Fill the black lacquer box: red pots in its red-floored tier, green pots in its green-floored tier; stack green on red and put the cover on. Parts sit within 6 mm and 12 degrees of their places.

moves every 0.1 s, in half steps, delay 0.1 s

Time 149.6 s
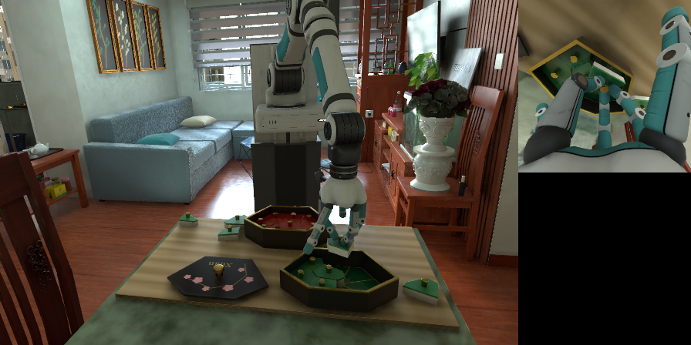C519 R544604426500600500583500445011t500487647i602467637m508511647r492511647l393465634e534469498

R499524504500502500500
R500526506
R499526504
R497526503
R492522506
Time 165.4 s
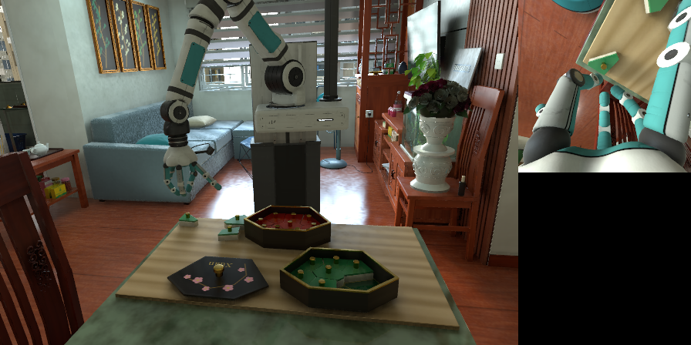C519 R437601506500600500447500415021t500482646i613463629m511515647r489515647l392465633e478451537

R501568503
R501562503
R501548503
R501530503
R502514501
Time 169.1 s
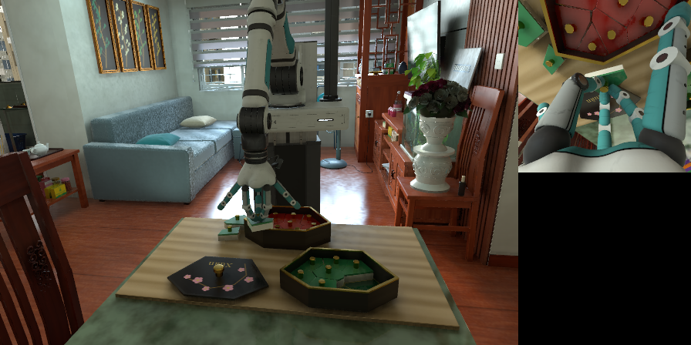C519 R499602455499600501497501400011t500487647i605466636m508510647r492511647l394466635e511455511

R592498424499476497500
R592498424499476497500
R592498424498476499500
R592498424498476499500
R592498424499476497500
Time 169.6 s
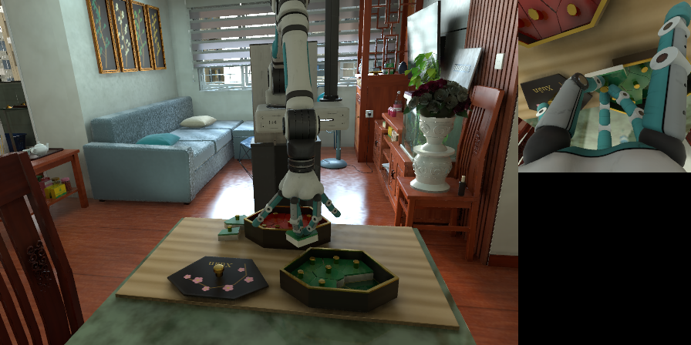C519 R525602434499600500519501402011t500487647i605466636m508510647r492511647l394466635e525463502

R589498425499478497500
R581498433498480499500
R568498443498482499500
R549498458498486499500
R531496473498492499500
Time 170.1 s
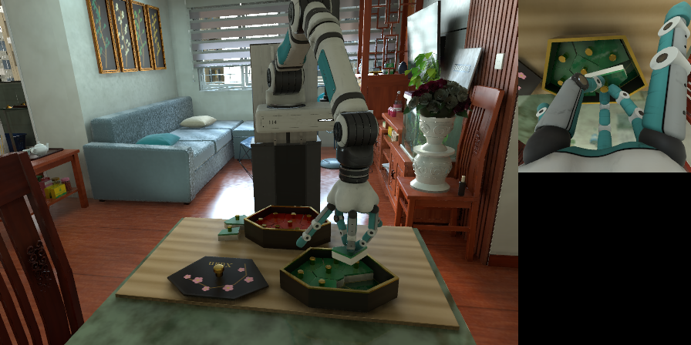C519 R549602414499600500539501408011t500487647i605466636m508510647r492511647l394466635e536476494

R515496486499496497500
R508498496
R503498499
hold
hold
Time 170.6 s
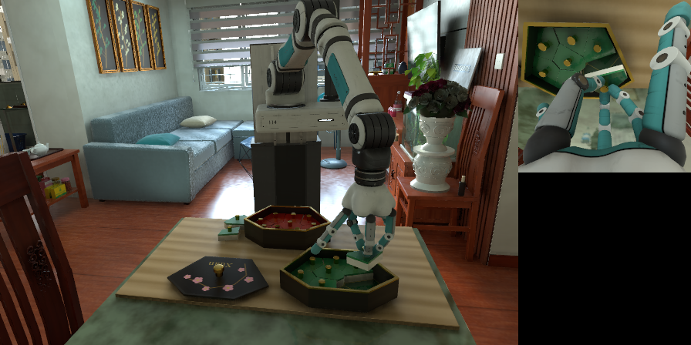C519 R554602410500600500543500410011t500487647i605466636m508510647r492511647l394466635e539480492

hold
R497496501500498500500
hold
R499498502
hold
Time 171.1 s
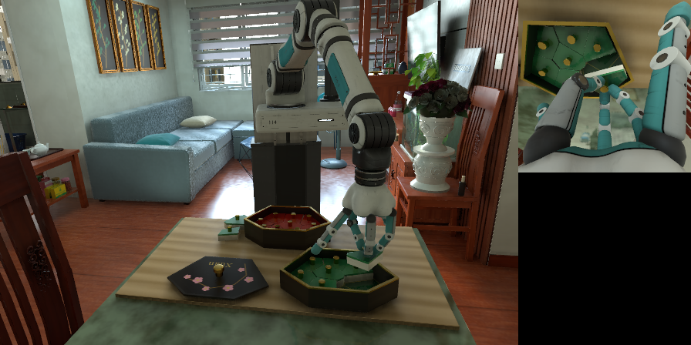C519 R554602409500600500543500410011t500487647i605466636m508510647r492511647l394466635e539480492

hold
hold
R497496503
R495496502
hold
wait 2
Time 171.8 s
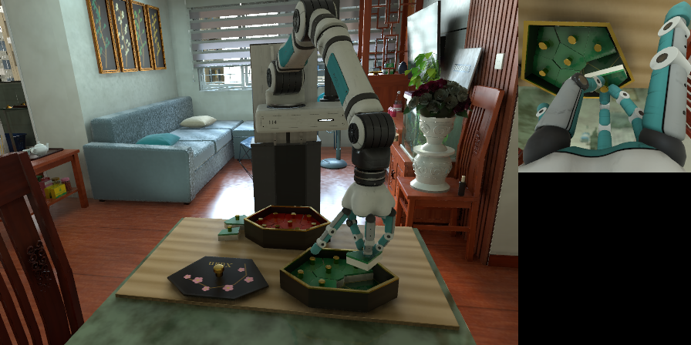C519 R554602410500600500543500410011t500487647i605466636m508510647r492511647l394466635e538480492

R497510503
R493522502500502500500
R496530501
R497532501
R499536502
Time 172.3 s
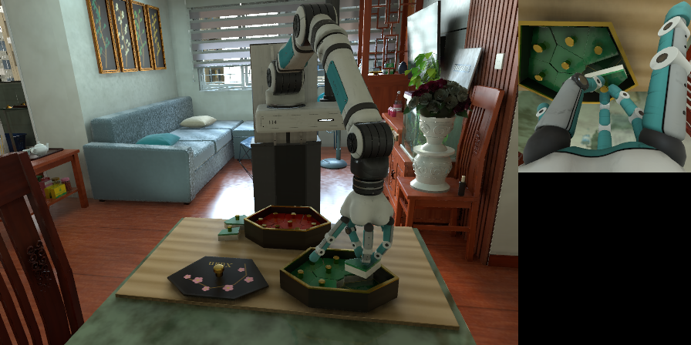C519 R553607409500600500543500410011t500487647i605466636m508510647r492511647l394466635e538483491

R499538504
R501530509
R501520515
R499512515m498498499r502495498
R499510508
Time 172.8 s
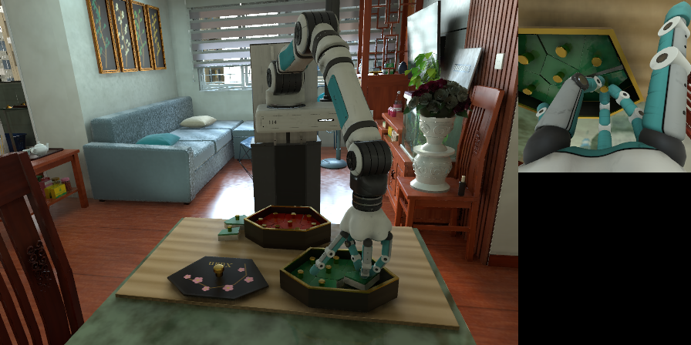C519 R553616411500600500543500410011t500487647i605466636m508510647r492511647l394466635e539488489

R499508504
R499506504
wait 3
Rt500503498r502497498
Rt500501500i501500500m499499500r501499500
Rt500499500m500501500r500501500
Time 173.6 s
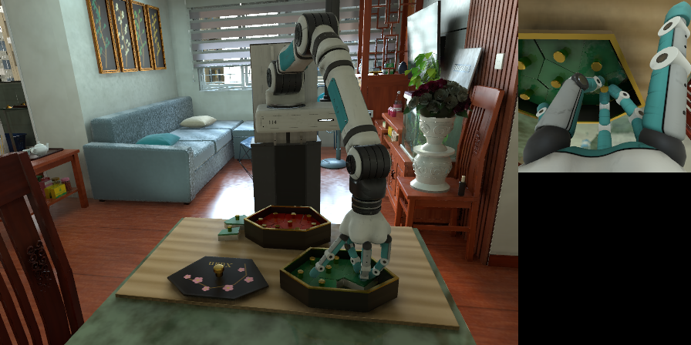C519 R553618412500600500543500410011t500487647i605466636m508511647r492511647l394466635e539489489

Rr499501500
Rt500499500i500500501m501501500
Rt500499500m501501500r499501500
R497494501t500497500m502503500r498502500
R497476501t500496500i502499498m503504500r497503500l498499498
R497454503i505498496m502503499r498502499l496498496
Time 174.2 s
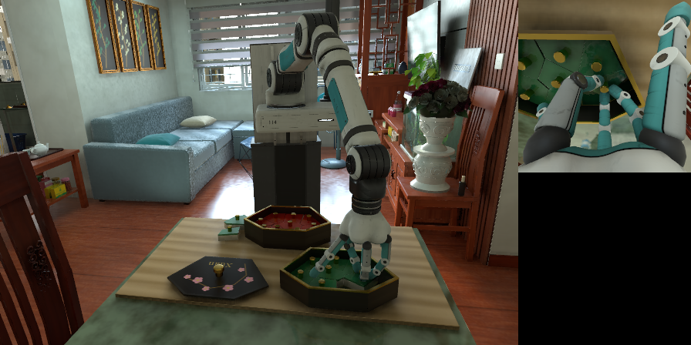C519 R553618412500600500543500410015t500484647i605466637m509512647r491513648l394466635e539489489

R489434513500504500500i504499496l495498495
R478426526500510500500i504499497l495498496
R461438546500518500500i505499495
R444458565500526500500
R428478581500534500500i504499497l499500499
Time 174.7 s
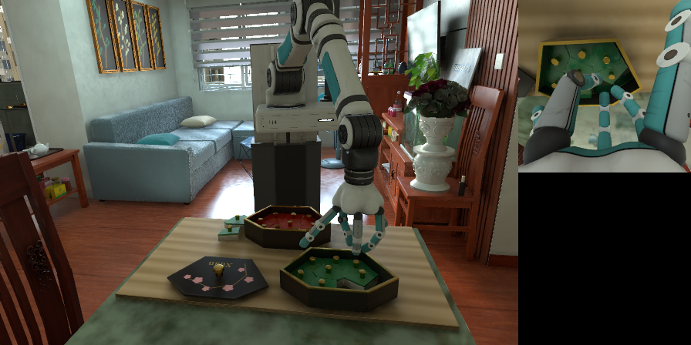C519 R549602418500600500535500406022t500481647i609465633m511515646r489515647l388464630e536474495

R420492591502538501500
R418498596502540501500
R418498596500540500500
R416498596500540500500
R416498596502540501500
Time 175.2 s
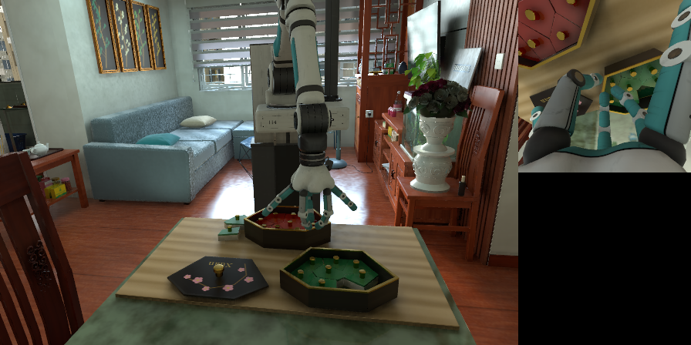C519 R527600442500600499500499400022t500481647i613464629m511515646r489515647l387464629e526457507

R416498596502540501500
R418498596502538501500
R418498596502538501500
R416498596500540500500
R416500596500540500500
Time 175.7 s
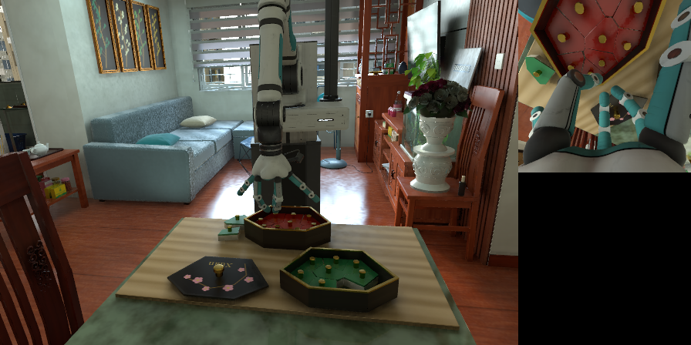C519 R504599468500600500463500407022t500481647i613464629m511515646r489515647l387463629e514448518

R418500596501540503500
R426498586501536503500
R436498575502530501500
R451498555502522501500
R468500538502514501500
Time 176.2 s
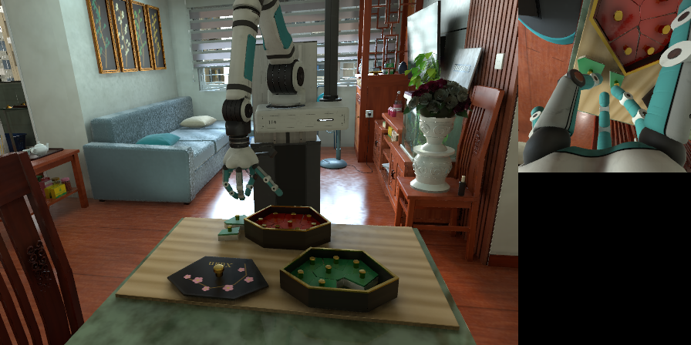C519 R483599493500600499432500426022t500481647i613464629m511515646r489515647l387463629e502444529

R482500521501508503500
R492498510499504502500
R496498505
hold
hold
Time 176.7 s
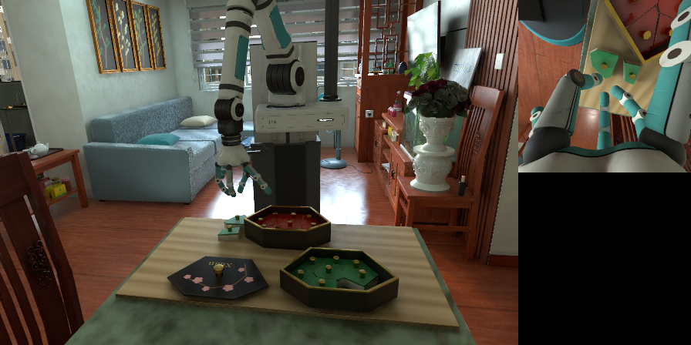C519 R478599498500600499427500432022t500481647i613464629m511515646r489515647l387463629e499443532

hold
hold
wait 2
R502500501
hold
hold
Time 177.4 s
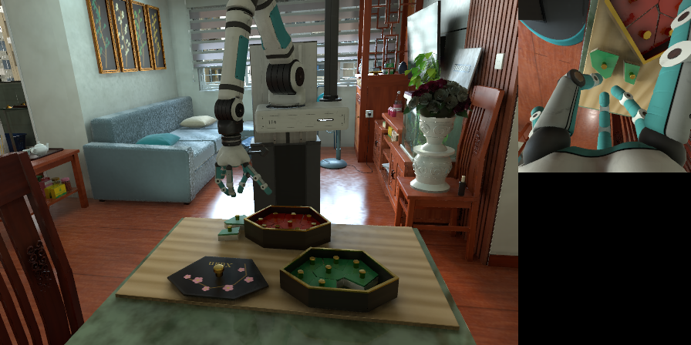C519 R478600498500600500427500432022t500481647i613464629m511515646r489515647l387463629e499443532

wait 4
R501520503500502500500
R501542503
R501560503
R501568503
R501562503
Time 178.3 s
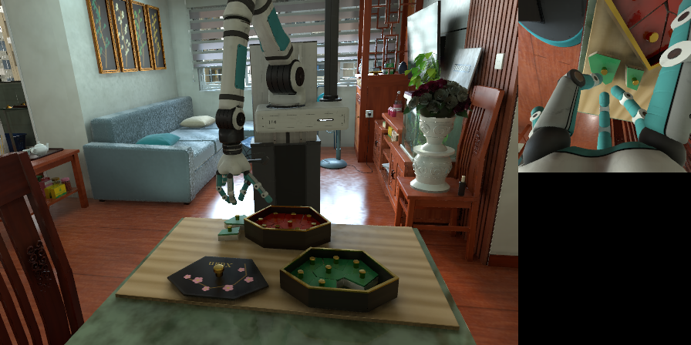C519 R478608498500600500426500432022t500481647i613464629m511515646r489515647l387463629e495449525

R501546503
R499528502
R499516502
hold
hold
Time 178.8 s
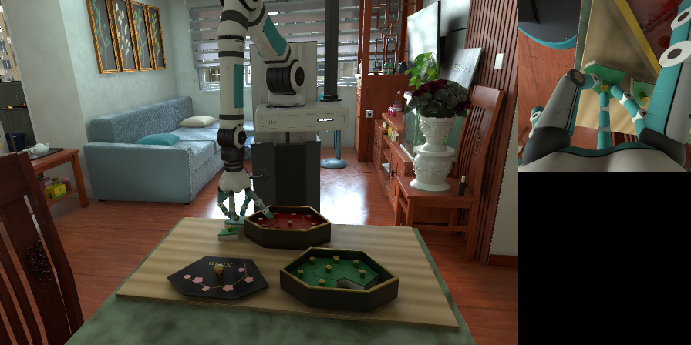C519 R478620498500600500426500432022t500481647i613464629m511515646r489515647l387463629e490458517

hold
R499500502t500503499m499499500r501499500
R499502502t500506499m498496500r503496500
hold
Rt500505500m497496500r503496500
Rt500501500m497496500r503496500
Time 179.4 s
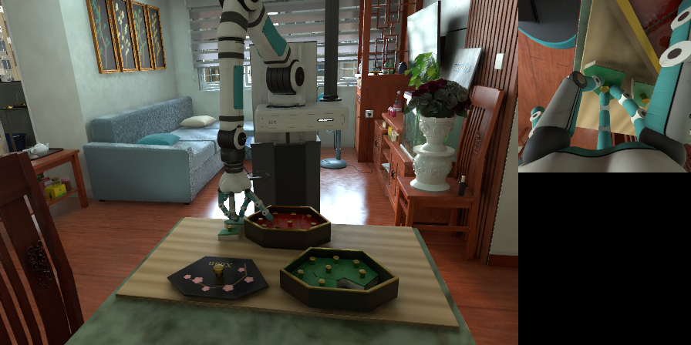C519 R478620498500600500426500432015t500486646i613464629m510513647r491512647l387463629e490458516

Rt500499500m497496500r501499500
Rt500503498i499500501m499498498r502497498l501500501
R501496503t500505498i496501503m499498498l505501504
R501492503i495501504m499499498l506502505
R499482502500502500500t500504498i495501504l506502505
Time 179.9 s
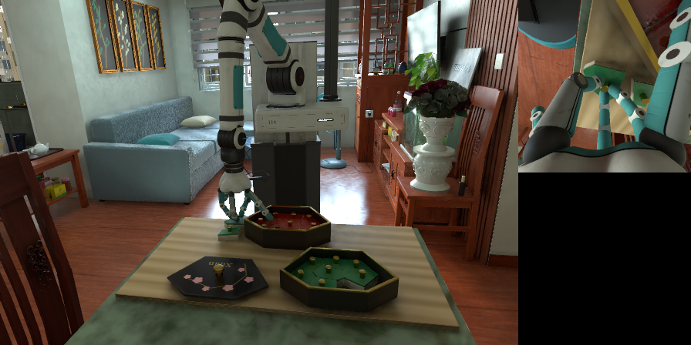C519 R478620498500600500426500432011t500486647i612464630m509511647r492511647l388464630e490458516

R499472502i494502505l505502504
R499450502l504501503
R503432499i495502504l504501503
R510434489501506498500
R520448473501514498500
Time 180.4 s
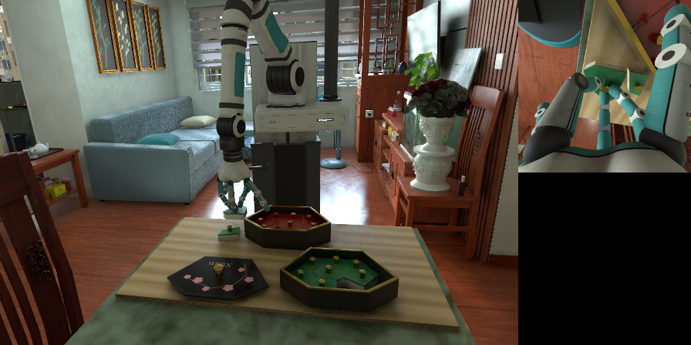C519 R478610498500600500426499433012t500487646i604466637m509511647r492511647l396466636e495450524

R535468447500524500500
R549484426500534500500
R561494411500544500500
R569498399500550500500
R572498396501550498500
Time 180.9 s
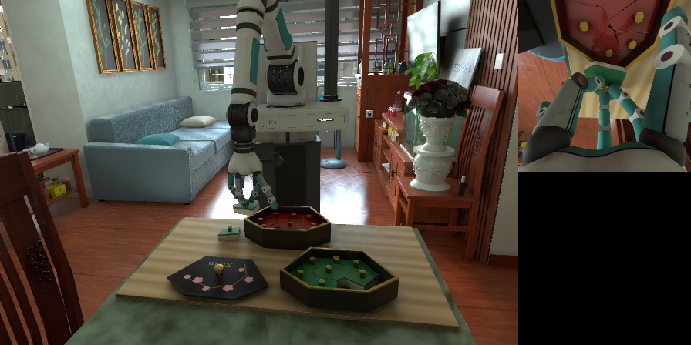C519 R490602482500600500410500456012t500487646i602467638m509511647r492511647l398466637e506447522

R572498396499550497500
R572498396498552499500
R572498396498552499500
R570500395498550499500
R570500395498550499500
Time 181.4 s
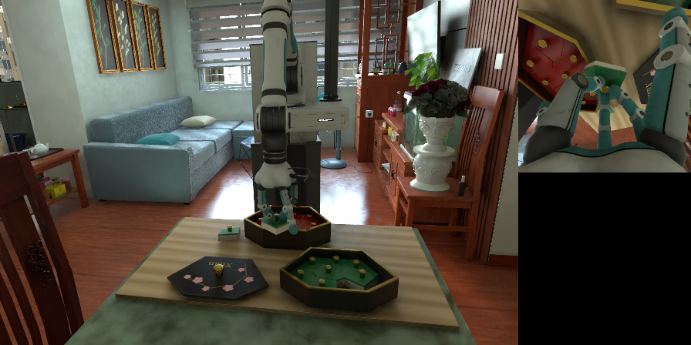C519 R510602452499600501400499503012t500487646i602467638m509511647r492511647l398466637e517455510

R570498395498552499500
R570498395498552499500
R570498397498550499500
R569498399498550499500
R564496408498546499500
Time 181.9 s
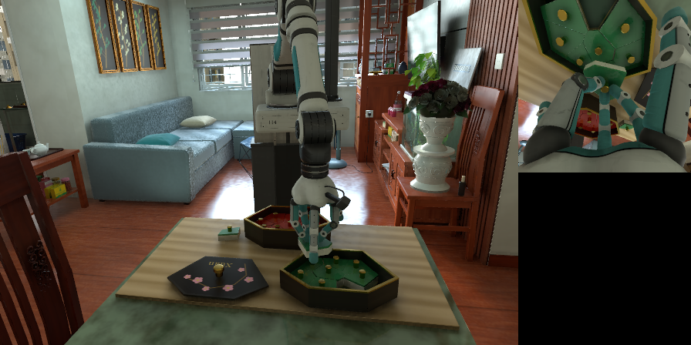C519 R530602423499600501414499550012t500487646i602467638m509511647r492511647l398466637e528470497

R555496422498538499500
R537498443496528499500
R523498464498518499500
R513496481498510499500
R505496491498506499500
